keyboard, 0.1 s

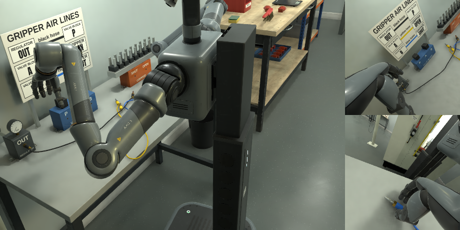R -16 811 1570, 8 100 5, 57 0 -82, 25, tips 16 26 124, 25 67 125, 6 68 125, -13 40 66. L -447 549 1024, 0 100 -1, 67 0 -74, 96, tips 17 13 122, 29 -106 123, 6 -107 125, -18 -107 121. Base. Camera 1687, -3 53 85, 100 6 0

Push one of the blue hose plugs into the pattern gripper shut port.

R> f4 s1 x1
